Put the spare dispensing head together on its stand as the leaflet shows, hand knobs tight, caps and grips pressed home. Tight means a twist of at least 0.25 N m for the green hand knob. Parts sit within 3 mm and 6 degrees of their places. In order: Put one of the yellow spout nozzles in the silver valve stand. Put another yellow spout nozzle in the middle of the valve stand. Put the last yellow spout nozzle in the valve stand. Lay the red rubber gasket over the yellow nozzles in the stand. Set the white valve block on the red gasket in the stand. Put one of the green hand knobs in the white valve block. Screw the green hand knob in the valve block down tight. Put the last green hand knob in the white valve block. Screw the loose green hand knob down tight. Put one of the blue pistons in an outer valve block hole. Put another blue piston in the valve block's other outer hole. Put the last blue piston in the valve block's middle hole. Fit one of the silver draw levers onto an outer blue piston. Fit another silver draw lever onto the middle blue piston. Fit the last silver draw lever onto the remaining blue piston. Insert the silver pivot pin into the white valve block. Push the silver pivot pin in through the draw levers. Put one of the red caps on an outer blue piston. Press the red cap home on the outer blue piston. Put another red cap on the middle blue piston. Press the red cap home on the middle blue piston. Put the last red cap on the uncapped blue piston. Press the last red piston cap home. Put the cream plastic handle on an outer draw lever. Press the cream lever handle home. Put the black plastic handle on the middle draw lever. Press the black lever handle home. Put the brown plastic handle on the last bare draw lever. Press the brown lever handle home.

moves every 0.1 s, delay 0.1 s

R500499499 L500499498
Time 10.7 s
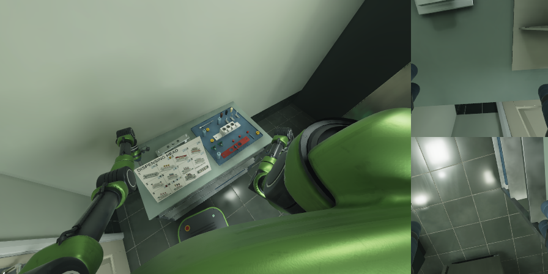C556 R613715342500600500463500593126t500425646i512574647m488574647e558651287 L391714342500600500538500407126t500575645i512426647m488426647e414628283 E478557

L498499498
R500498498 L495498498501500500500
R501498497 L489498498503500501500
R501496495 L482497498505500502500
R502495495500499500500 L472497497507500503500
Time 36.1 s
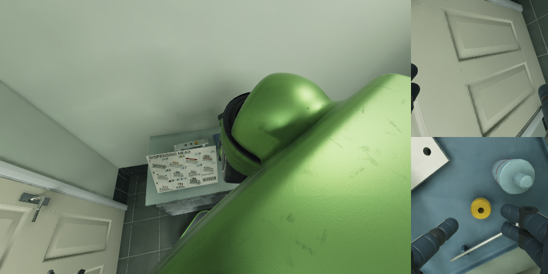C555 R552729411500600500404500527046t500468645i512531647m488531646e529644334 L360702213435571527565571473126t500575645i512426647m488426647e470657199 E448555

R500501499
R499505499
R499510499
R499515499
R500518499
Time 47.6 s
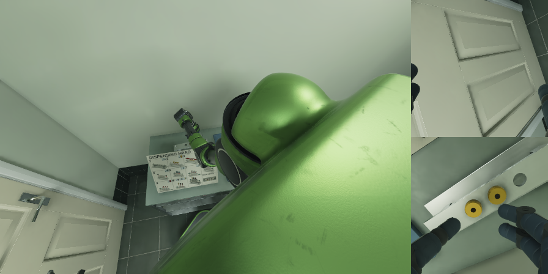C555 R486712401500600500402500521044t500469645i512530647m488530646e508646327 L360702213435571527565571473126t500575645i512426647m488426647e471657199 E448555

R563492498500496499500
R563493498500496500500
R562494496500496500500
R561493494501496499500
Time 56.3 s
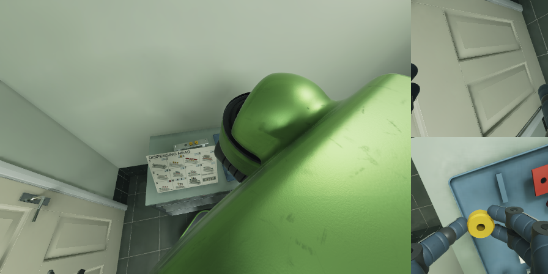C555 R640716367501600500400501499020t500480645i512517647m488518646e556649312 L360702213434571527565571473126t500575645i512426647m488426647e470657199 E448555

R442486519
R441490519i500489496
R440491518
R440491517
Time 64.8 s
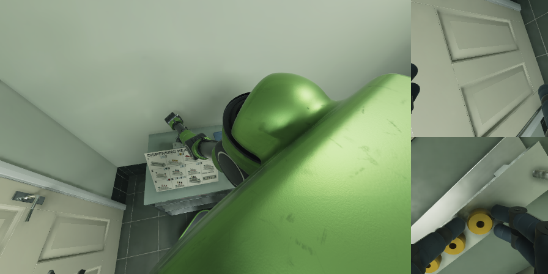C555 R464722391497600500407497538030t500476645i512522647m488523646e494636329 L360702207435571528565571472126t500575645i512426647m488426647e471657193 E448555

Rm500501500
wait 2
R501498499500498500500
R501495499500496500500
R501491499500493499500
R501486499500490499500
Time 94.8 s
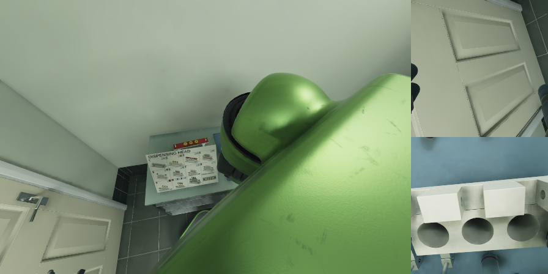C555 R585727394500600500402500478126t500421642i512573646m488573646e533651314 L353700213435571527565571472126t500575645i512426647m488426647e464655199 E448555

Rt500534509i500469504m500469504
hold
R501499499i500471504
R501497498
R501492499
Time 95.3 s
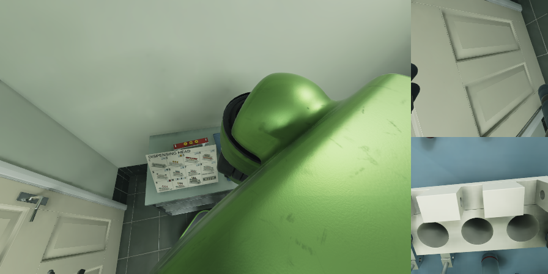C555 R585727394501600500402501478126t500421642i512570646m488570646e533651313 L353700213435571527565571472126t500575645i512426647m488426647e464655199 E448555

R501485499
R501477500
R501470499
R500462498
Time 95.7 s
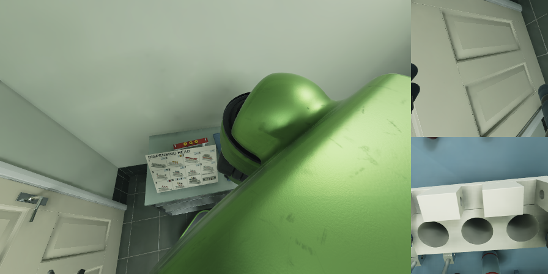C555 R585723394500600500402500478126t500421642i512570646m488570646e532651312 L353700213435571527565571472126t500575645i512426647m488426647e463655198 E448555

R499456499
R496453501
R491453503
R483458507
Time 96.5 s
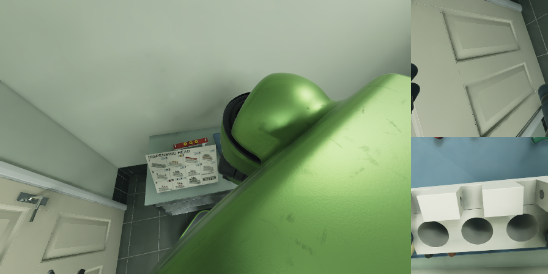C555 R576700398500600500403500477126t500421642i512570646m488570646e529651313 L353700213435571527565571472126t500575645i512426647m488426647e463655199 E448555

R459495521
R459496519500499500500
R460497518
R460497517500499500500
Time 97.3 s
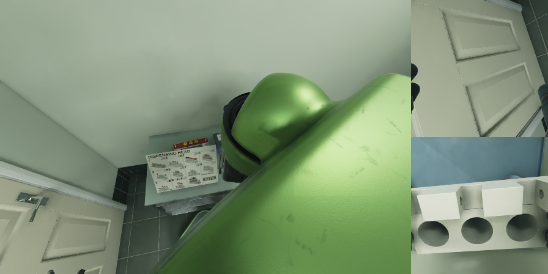C555 R549699410501600500403501476126t500421643i512570646m488570646e523649320 L353700213435571527565571472126t500575645i512426647m488426647e464655198 E448555

R455497501
R454497497
R454497494
R454497493
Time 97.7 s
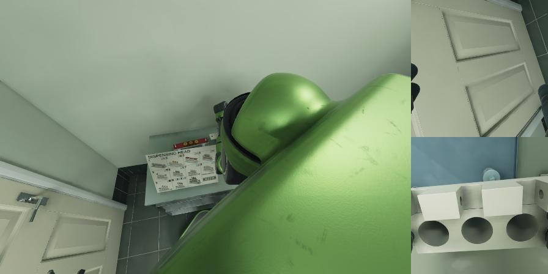C555 R534699411501600500403501475126t500421643i512570646m488570646e519649320 L353700213435571527565571472126t500575645i512426647m488426647e464655198 E448555

R454497493t500532509m500472505
R454497492
R454498492
R454498492
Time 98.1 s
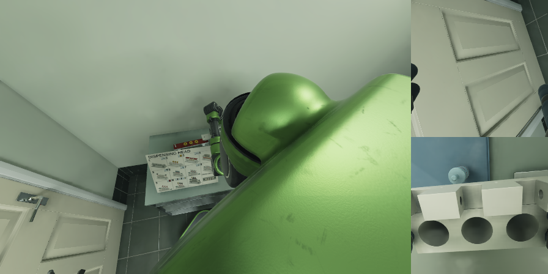C555 R519699409501600500403501475126t500421643i512570646m488570646e515650319 L353700213435571527565571472126t500575645i512426647m488426647e464655198 E448555

R454498491
R454497490
R456498488
R457498488
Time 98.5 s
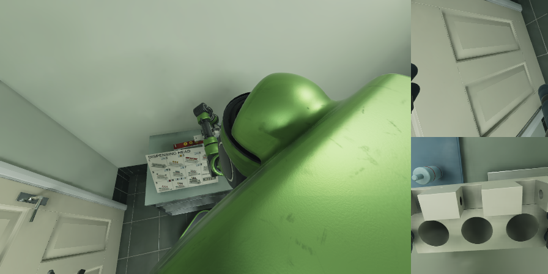C555 R504699407501600500403501475126t500421643i512570646m488570646e510649319 L353700213435571527565571472126t500575645i512426647m488426647e464655198 E448555

R458498489
R458497490
R457497490
R456497489t500531509m500471505
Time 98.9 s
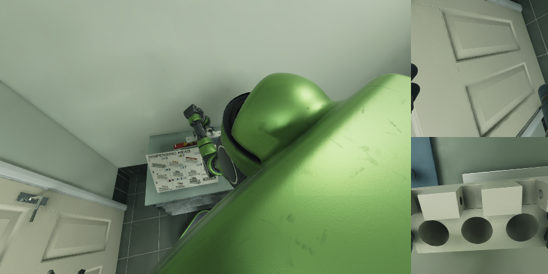C555 R490700403501600500403501475126t500421643i512570646m488570646e506648320 L354700213435571527565571472126t500575645i512426647m488426647e464655199 E448555

R454497490
R457501491
R462505492
R470509493
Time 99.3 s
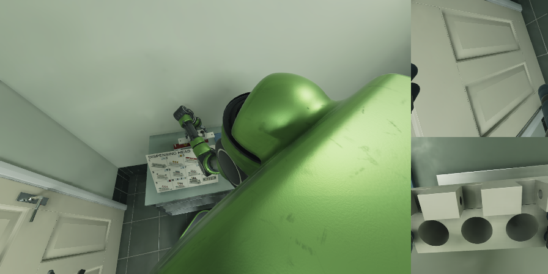C555 R476700401501600500403501475126t500421643i512570646m488570646e500646321 L354700213435571527565571472126t500575645i512426647m488426647e464655198 E448555

R478511494
R485510496
R490507497t500530509i500472505
R495504498
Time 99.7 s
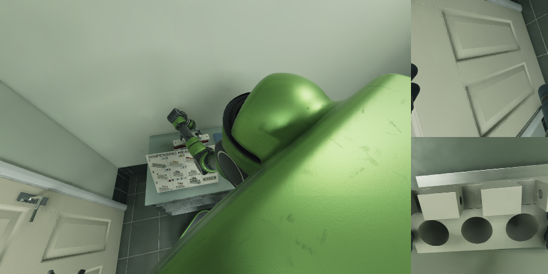C555 R468705399501600500403501475126t500421643i512570646m488570646e497645322 L354700213435571527565571472126t500575645i512426647m488426647e465655198 E448555

hold
hold
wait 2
R500497499
R500498499500500499500t500529509
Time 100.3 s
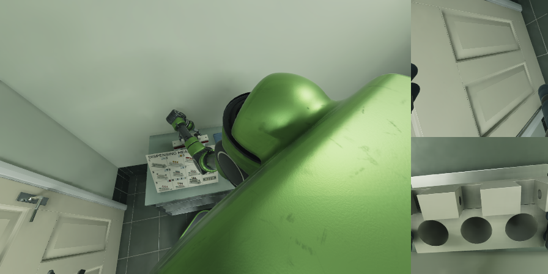C555 R467706399501600500403501475126t500420643i512569646m488569646e497645322 L354700213435571527565571472126t500575645i512426647m488426647e465655198 E448555

R499498499
R499499499499500498500
hold
R500498498
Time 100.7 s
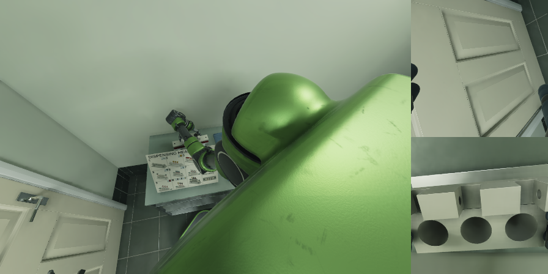C555 R467706399503600499403502475126t500420643i512569646m488569646e496645323 L354700213435571527565571472126t500575645i512426647m488426647e465655198 E448555

R501498498500500499500
hold
hold
R500497499
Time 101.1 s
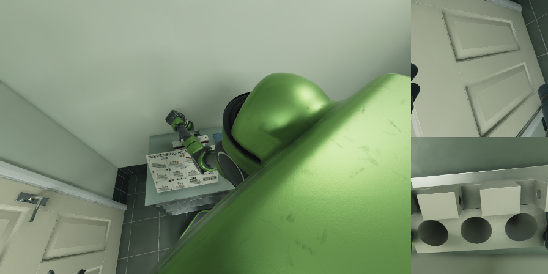C555 R467707399504600499403503475126t500420643i512569646m488569646e496645323 L354700213435571527565571472126t500575645i512426647m488426647e465655198 E448555

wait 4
R501498499
R501500499
R500501499
R500502499
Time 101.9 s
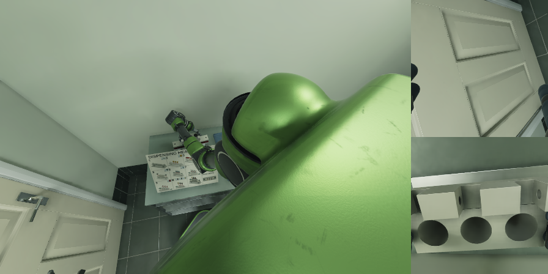C555 R467707399504600499403503475126t500420643i512569646m488569646e496644323 L354700213435571527565571472126t500575645i512426647m488426647e465655198 E448555

R499502500
R500502499t500528509m500471505
R500502499
R501501498
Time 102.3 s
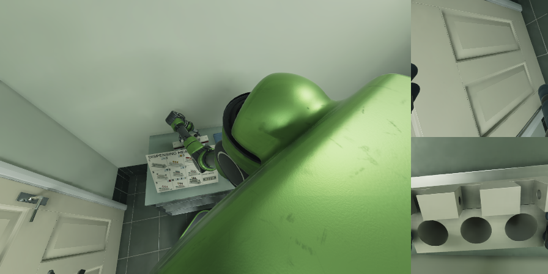C555 R467709399504600499403503475126t500419643i512569647m488569647e496644324 L354700213435571527565571472126t500575645i512426647m488426647e465655198 E448555

R501500498
hold
hold
hold
R501498499
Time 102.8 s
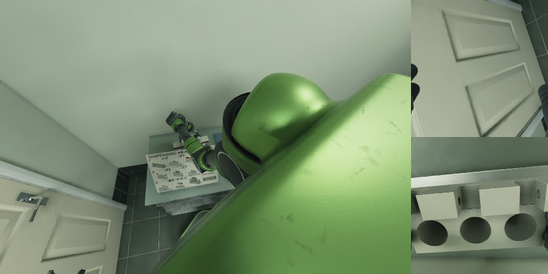C555 R467710399504600499403503475126t500419643i512568647m488568647e496644324 L354700213435571527565571472126t500575645i512426647m488426647e465655198 E448555

R501499498
R501500498
R501501499
R500502499
R500502499
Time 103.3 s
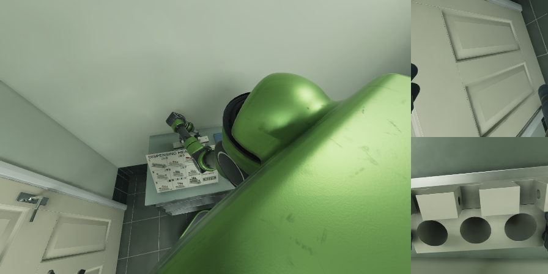C555 R467711399504600499403503475126t500419643i512568647m488568647e496644324 L354700213435571527565571472126t500575645i512426647m488426647e465655198 E448555

R500502499
R501502499
R501502499
R501502499
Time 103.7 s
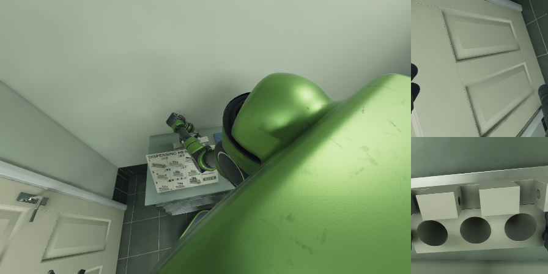C555 R467712399504600499403503475126t500419643i512568647m488568647e495644324 L354700213435571527565571472126t500575645i512426647m488426647e465655198 E448555

hold
R500501499
Rt500535509i500477504m500476503
Ri500478503
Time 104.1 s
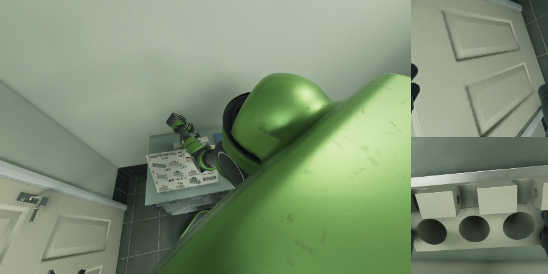C555 R467713400504600499403503475126t500421643i512565648m488565648e495644325 L354701213435571527565571473126t500575645i512426647m488426647e464655199 E448555

hold
hold
R501503498t500534508m500476503
hold
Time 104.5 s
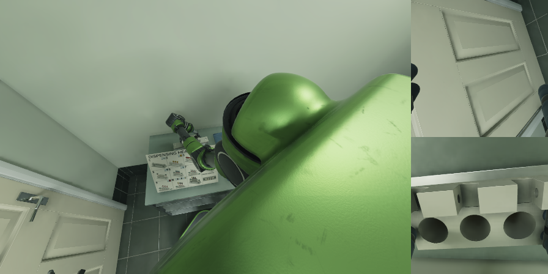C555 R467712400505600500403505475126t500423644i512567647m488567647e495644325 L354701213435571527565571472126t500575645i512426647m488426647e464655199 E448555

R501505498t500529507i500481503m500480503
Rt500512504i500497501m500497501
Rt500494496i500515494m500515494
Rt500488493i500520491m500520491
Ri500518491
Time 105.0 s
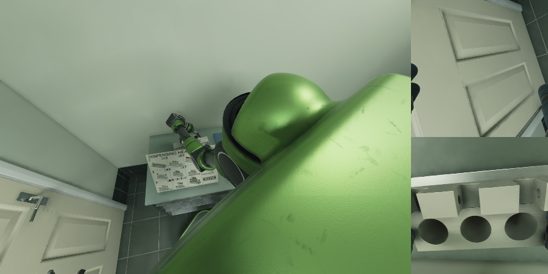C555 R467713400505600499403505475126t500420642i512574645m488574645e495644325 L353701213435571527565571472126t500575645i512426647m488426647e464655199 E448555

Ri500510495
Ri500504498
hold
hold
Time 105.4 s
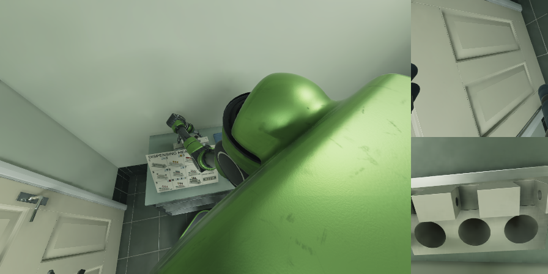C555 R467714399504600499403503475126t500411637i512588638m488587638e495644324 L354700213435571527565571472126t500575645i512426647m488426647e465655199 E448555

hold
hold
R500497499 L500497499
R500490499e499490501 L500491499e499491500
R501481499e499481501 L500482499e499482500
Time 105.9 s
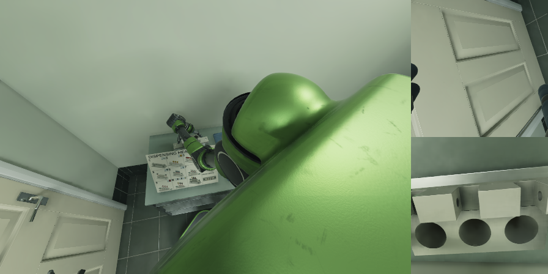C555 R467714399504600499403503475126t500411637i512588638m488588638e495643325 L354700213435571527565571472126t500575645i512426647m488426647e464655199 E448555

R501475499e499474501 L501476499e499475500
R501476499e499474501 L501476499e499475500
R501482499 L501482499
hold
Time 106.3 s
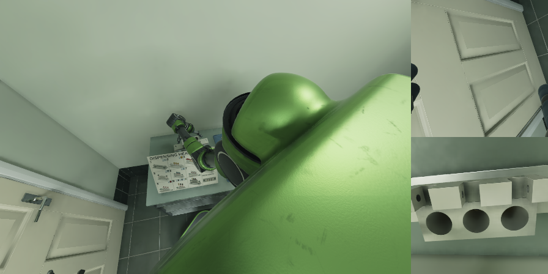C555 R471712396504600499403503475126t500411637i512588638m488588638e500641321 L359698208435571527565571473126t500575645i512426647m488426647e470652195 E448555

hold
hold
hold
hold
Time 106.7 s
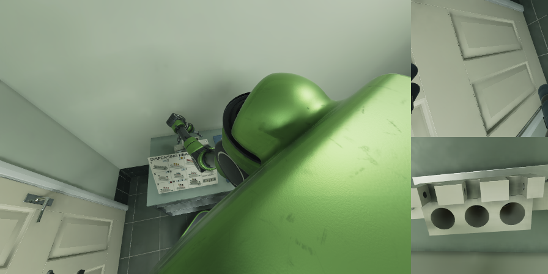C554 R470711398504600499403503474126t500411637i512588638m488588638e499642323 L358698210434571527565571473126t500575645i512426647m488426647e469653197 E448555

hold
Rt500502501i500498501m500498501
Rt500506504i500493504m500494504
Rt500511507i500489507m500489507
Rt500512508i500488508m500488508
hold
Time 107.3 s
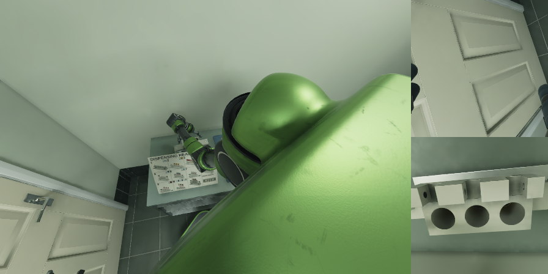C554 R470711398504600499403503474126t500418642i512581642m488581642e499642323 L358698210434571527565571473126t500575645i512426647m488426647e469653197 E448555

hold
Ri500497501
hold
hold
R500495500
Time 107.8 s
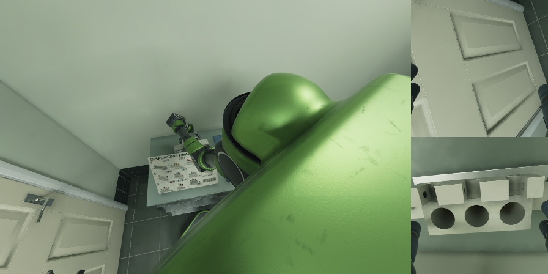C554 R470711398504600499403503474126t500425646i512574647m488574647e499642323 L358698210434571527565571473126t500575645i512426647m488426647e469653197 E448555

R501491501499499501500
R505484502499497502500
R513480503499496503500
R529484501
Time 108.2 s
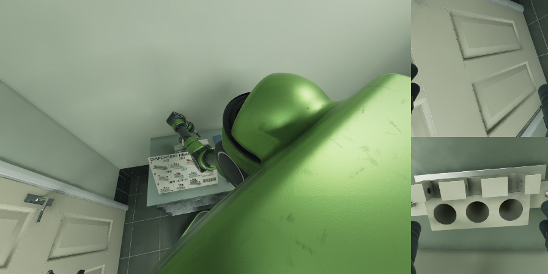C554 R471707398502600498404501472126t500425646i512574647m488574647e500642322 L358698210434571527565571473126t500575645i512426647m488426647e469653197 E448555

R545491499500498501500
R556497497
R560500497501499500500
R560500498501499500500
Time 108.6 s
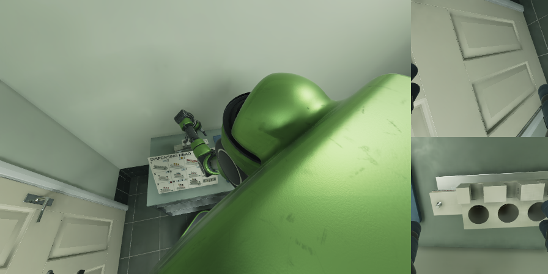C554 R487705398501600498405500470126t500425646i512574647m488574647e509647317 L358698210434571527565571473126t500575645i512426647m488426647e469653197 E448555

R560500498501499500500t500504500i500496500m500496500
R560499498501499500500t500512500i500488500m500488500
R561500496501499500500i500488500
R562503494501497500500t500510499i500489499m500489499
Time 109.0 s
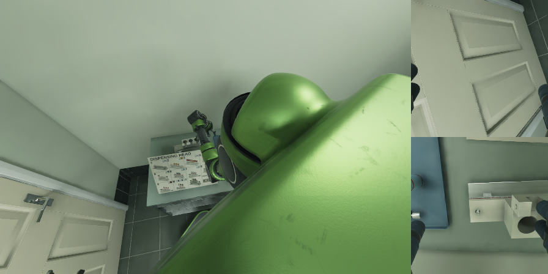C554 R506705398500600499405500469112t500435646i512563647m488564647e516650311 L358698210434571527565571473126t500575645i512426647m488426647e469653197 E448555

R561505490501496499500t500510499i500489499m500489499
R559507482501494499500t500510500i500488500m500489500
R555506475501492499500t500511500i500487500m500488500
R551508469501489500500t500512500i500487500m500487500
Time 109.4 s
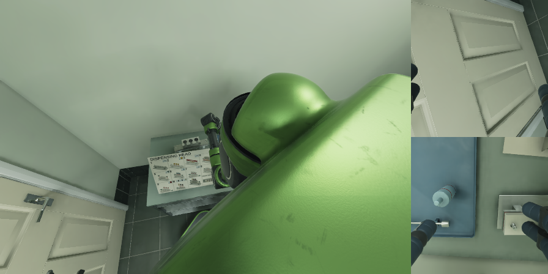C554 R525707394500600499407500463087t500446646i512550646m488551647e522652302 L358698210434571527565571473126t500575645i512426647m488426647e469653197 E448555

R548509465501487500500t500511500i500488500m500488500
R546512462501486500500t500511500i500495500m500489500
R546513461500486499500t500505500i500495500m500495500
R546513461500485499500t500505500i500496500m500496500
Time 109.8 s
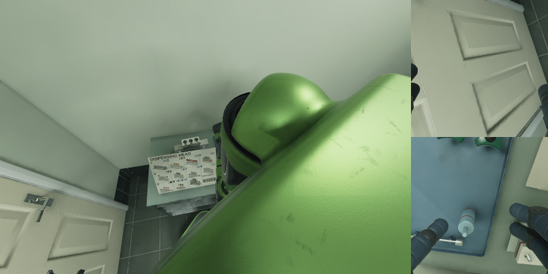C554 R541711383500600500414500450064t500459646i512540646m488539646e524654288 L358698210434571527565571473126t500575645i512426647m488426647e469653197 E448555

R547513461500485499500i500497500
R544520463501486499500t500511498i500492499m500491499
R537528467501488499500t500503499i500497500m500497500
R526533474501491500500t500499500i500500501m500501500
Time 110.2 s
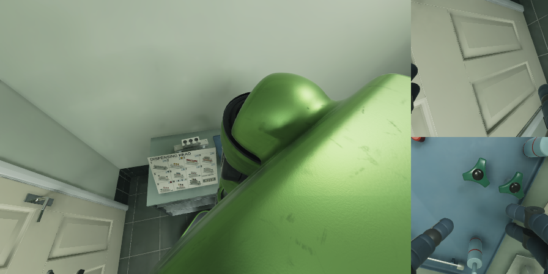C554 R555717371500600500423500436050t500466645i512534646m488533646e522653276 L358698210434571527565571473126t500575645i512426647m488426647e468653197 E448555

R516533481500493500500t500496501i500503501
R508527488
R504519492
R501511496
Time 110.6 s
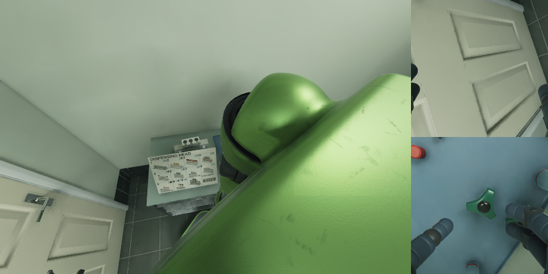C554 R559727367500600500427500432057t500462646i512536647m488536646e521653274 L358698211434571527565571473126t500575645i512426647m488426647e468653197 E448555

hold
hold
hold
hold
R501500499
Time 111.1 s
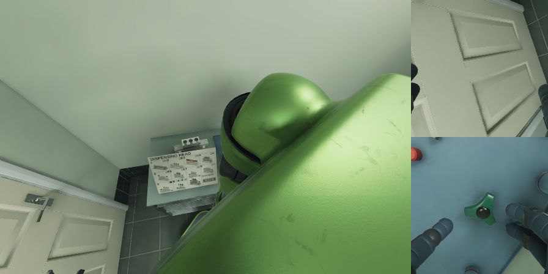C554 R559728366500600500427500432057t500462646i512537647m488536646e521653274 L358698211434571527565571473126t500575645i512426647m488426647e468653197 E448555

R501501498
R501503498
R501506499
R501509500
R501512500
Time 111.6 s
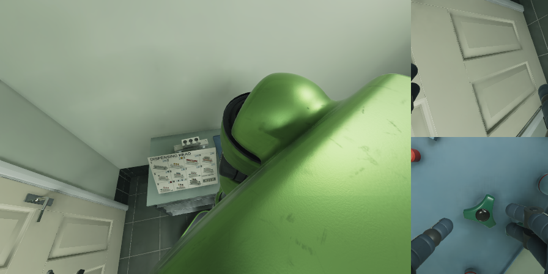C554 R559730366500600500427500432057t500462646i512537647m488536646e521653274 L358698210434571527565571473126t500575645i512426647m488426647e469653197 E448555

R500513500
R500513499
R500511500
R500510499
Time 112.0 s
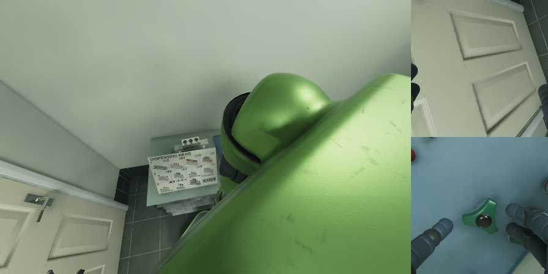C554 R559734366500600500427500432057t500462646i512537647m488537646e521653275 L358698210434571527565571473126t500575645i512426647m488426647e468653197 E448555

R500507500
R500505499
hold
R501501500
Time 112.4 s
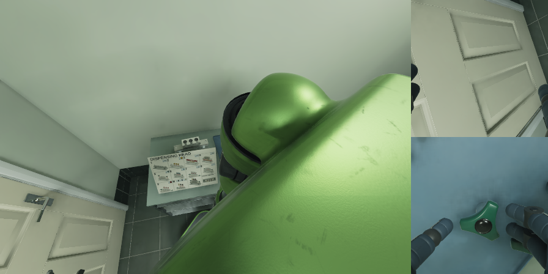C554 R559736366500600500427500432057t500462646i512537647m488537646e521653276 L358698210434571527565571473126t500575645i512426647m488426647e468653197 E448555

hold
Rt500505500i500495500m500495500
hold
Rt500505500i500495500
Rt500505500i500494500m500495500
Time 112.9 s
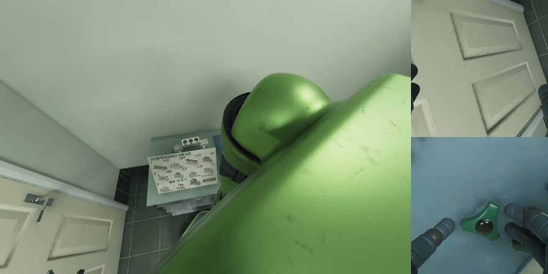C554 R559736366500600500427500432050t500466646i512533647m488533646e521653276 L358698210434571527565571473126t500575645i512426647m488426647e468653197 E448555

Rt500505500i500494500m500495500
Rt500505500i500494500
Rt500506500i500494500m500495501
Rt500501500i500499500
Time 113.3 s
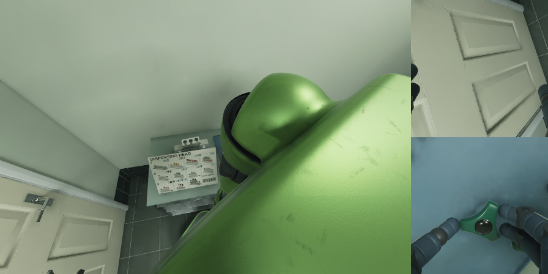C554 R559736366500600500427500432040t500471646i512527647m488528647e521653276 L358698210434571527565571473126t500575645i512426647m488426647e469653197 E448555

Rt500502499i500498499m500499500
Rt500511496i500490497m500492497
Rt500522493i500483495m500485495
Rt500528489i500478493m500479493
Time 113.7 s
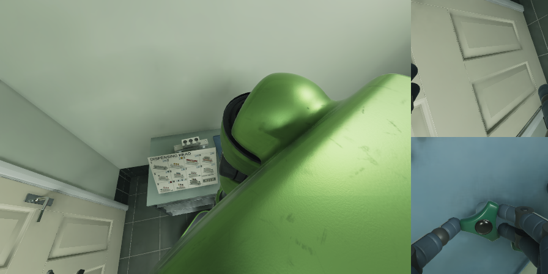C554 R559736366500600500427500432037t500473645i512527647m488527646e521653276 L358698211434571527565571473126t500575645i512426647m488426647e469653197 E448555

Rt500526490i500478493
Ri500477492
R500499499m500479493
R500497499
R500494499
